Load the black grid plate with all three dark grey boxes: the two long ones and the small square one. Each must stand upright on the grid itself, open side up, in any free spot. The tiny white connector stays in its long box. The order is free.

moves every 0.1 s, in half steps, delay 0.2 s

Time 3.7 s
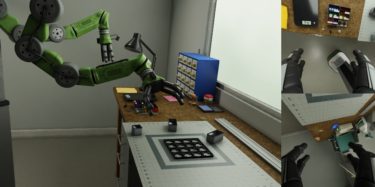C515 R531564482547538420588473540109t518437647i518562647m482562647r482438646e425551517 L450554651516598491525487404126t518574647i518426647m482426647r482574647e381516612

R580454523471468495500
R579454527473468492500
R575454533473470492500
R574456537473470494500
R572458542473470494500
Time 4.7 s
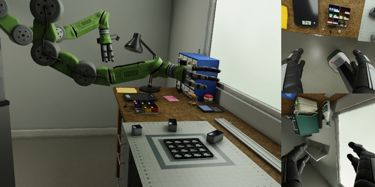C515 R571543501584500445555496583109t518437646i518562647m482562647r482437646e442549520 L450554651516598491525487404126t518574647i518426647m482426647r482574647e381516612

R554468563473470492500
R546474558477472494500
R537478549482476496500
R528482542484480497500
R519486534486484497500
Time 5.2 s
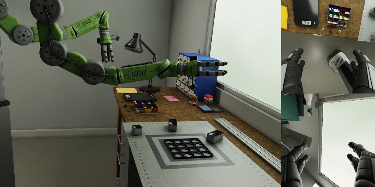C515 R585535516593486467535513593109t518437646i518562647m482562647r482437646e450548522 L450554651516598491525487404126t518574647i518426647m482426647r482574647e381516612

R510492521492490497500
hold
R496496500500498500500
hold
hold
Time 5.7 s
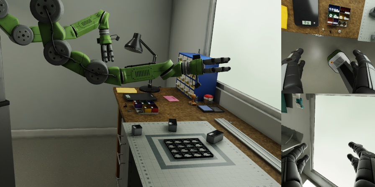C515 R588534522595482476528519594109t518437646i518562647m482562647r482437646e452548522 L450554651516598491525487404126t518574647i518426647m482426647r482574647e381516612

hold
hold
R496496498
R494494499
hold
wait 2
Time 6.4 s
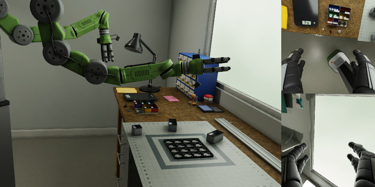C515 R588533521595482476527519594109t518437646i518562647m482562647r482437646e452548522 L450554651516598491525487404126t518574647i518426647m482426647r482574647e381516612

R496496500
R497494508494498499500
R498492526486492499500
R499488550476484498500
R495484575464478497500
R491490599451472496500
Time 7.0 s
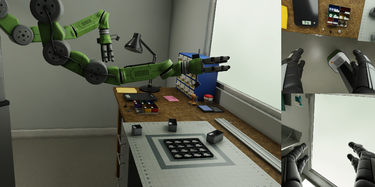C515 R588533525596481480524525594109t518437646i518562647m482562647r482437646e452548523 L450554651516598491525487404126t518574647i518426647m482426647r482574647e381516612

R485500622441466495500
R477512639431462496500
R465530648424458499500
R454552653414456500500
R441574646406456501500
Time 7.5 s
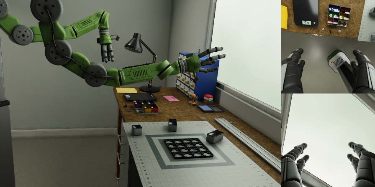C515 R585533556596478518502568574109t518437646i518562647m482562647r482437646e450553525 L450554651516598491525487404126t518574647i518426647m482426647r482574647e381516612

R430598631402456501500
R423618603400458503500
R420632574396460506500
R421636539394464508500
R424632503396470510500
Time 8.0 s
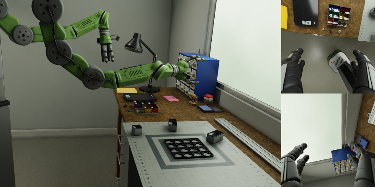C515 R570559590581515556486599495109t518437646i518562647m482562647r482437646e445555528 L450554651516598491525487404126t518574647i518426647m482426647r482574647e381516612

R429618472403476511500
R437600448407482511500
R444578433413486510500
R451558424421490509500
R457538424430494508500
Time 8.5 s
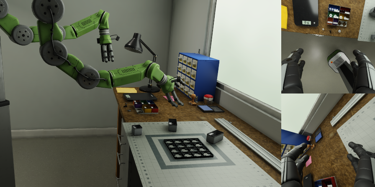C515 R552591585566565537489556418109t518437646i518562647m482562647r482437646e439555529 L450554651516598491525487404126t518574647i518426647m482426647r482574647e381516612

R463520429442496507500
R470508440454500506500
R478502454466500505500
R485500471478502504500
R493498487
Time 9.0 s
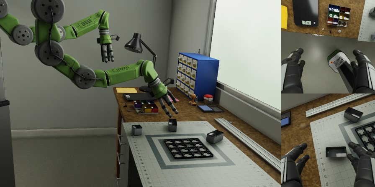C515 R542600566560580499492505400109t518437646i518562647m482562647r482437646e436556529 L450554651516598491525487404126t518574647i518426647m482426647r482574647e381516612

hold
R498498498500500500500
hold
Rt500502500r500502500
R500510500
R504528502t500505501i500494501m500494501r500507501
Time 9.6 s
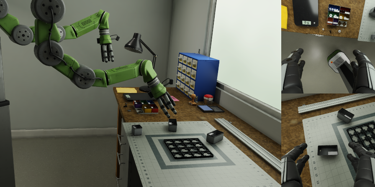C515 R541600564559580495491500400109t518437646i518562647m482562647r482437646e436555530 L450554651516598491525487404126t518574647i518426647m482426647r482574647e381516612

R510554501t500503500i500498500m500498500r500503500
R512574501498498498500t500501500i500498500m500498500r500503500
R508572501t500498500i500502499m500502499r500500499
R502554500t500499500i500500499m500500499r500501500
R498530498t500504501i500493501m500493501r500507501
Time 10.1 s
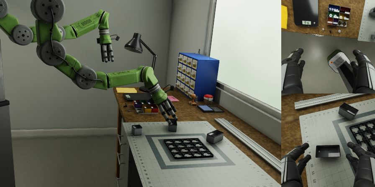C515 R544612564559580494492499400102t518441647i518559647m482559647r482443647e438557531 L450554651516598491525487404126t518574647i518426647m482426647r482574647e381516612

Rt500502500i500498500m500498500r500499500
hold
R498496500
Ri500500499m500500499r500501500
R498500500t500506500i500494500m500494500r500508500
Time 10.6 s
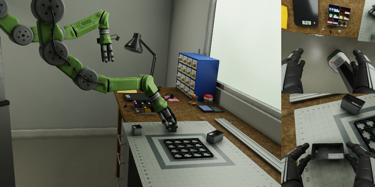C515 R544618564560580495492499400099t518442647i518557647m482557647r482443647e439557531 L450554651516598491525487404126t518574647i518426647m482426647r482574647e381516612

R498502500502502502500t500511500i500488500m500488500r500512500
R498502500t500511500i500487500m500487500r500512500
Rt500507500i500495500m500495500r500505500
Rt500494500r500502500
Rt500498500i500493500m500493500r500508500
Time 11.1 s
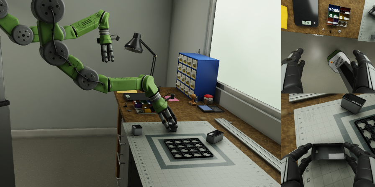C515 R544619564559580495491500400081t518451647i518548646m482548646r482452646e439557531 L450554651516598491525487404126t518574647i518426647m482426647r482574647e381516612

R498486498t500503500i500487500m500487500r500514500
R500468496t500507500i500485499m500485499r500516499
R506450477500496498500r500517499
R512440453500490500500
R519452424500484500500
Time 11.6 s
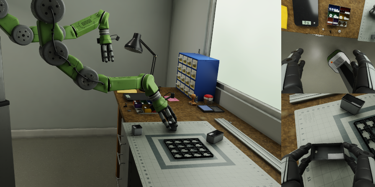C515 R545614563560580496492500400079t518450647i518545646m482546647r482451646e438557530 L450554651516598491525487404126t518574647i518426647m482426647r482574647e381516612

R527476403500480500500i500489499
R530496391500480500500
R532500391500480500500
R529506397500480498500
R527516403500482498500
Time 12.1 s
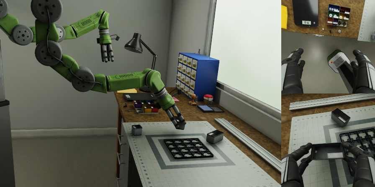C515 R551608542559580505507501400077t519451647i518544646m482546646r482451646e439557520 L450554651516598491525487404126t518574647i518426647m482426647r482574647e381516612

R521520422500488498500
R513520445500492498500
R503514470
R499506488498500500500
hold
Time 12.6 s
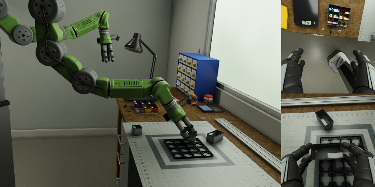C515 R557613522559580512519501402077t519451647i518544646m482546646r482451646e443557514 L450554651516598491525487404126t518574647i518426647m482426647r482574647e381516612

hold
R498496500
hold
hold
R498496500
hold
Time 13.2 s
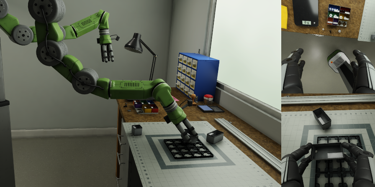C515 R557613521559580511519500402077t519451647i518544646m482546646r482451646e443557514 L450554651516598491525487404126t518574647i518426647m482426647r482574647e381516612

hold
R498498500
hold
R498500498
R496506496500504500500
R496512496500508500500
R496514498
R498510498
